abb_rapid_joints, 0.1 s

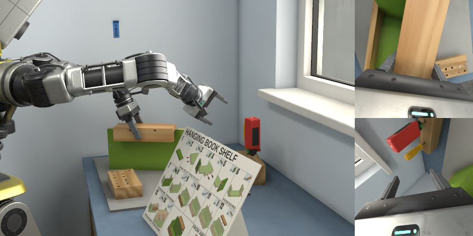R joints 109 60 -125 93 38 -34 7, 634 -379 251, 85 -10 -52, -44 41 -80, 80. L joints 91 1 -104 67 -87 53 6, 529 -113 159, 21 -36 -91, -87 -50 -1, 76. Torso joints 433. Base. Camera -759 -1360 613, 75 62 -22, 63 -77 -3
T_ROB_R: MoveAbsJ [108.8,60.3,-124.6,92.9,38.0,-34.2,6.9], vmax, fine, tool0;
T_ROB_R: g_MoveTo 80.4;
T_ROB_L: MoveAbsJ [91.1,1.1,-103.8,67.1,-86.8,53.3,6.4], vmax, fine, tool0;
T_ROB_L: g_MoveTo 75.6;
Set_torso [433.2];
Set_base [0.0,0.0,0.0];

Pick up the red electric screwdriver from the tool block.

T_ROB_R: MoveAbsJ [107.4,57.2,-123.1,89.9,39.1,-40.7,-9.0], vmax, fine, tool0;
T_ROB_L: MoveAbsJ [91.1,1.1,-103.8,67.0,-86.6,53.4,6.3], vmax, fine, tool0;
T_ROB_L: g_MoveTo 35.6;
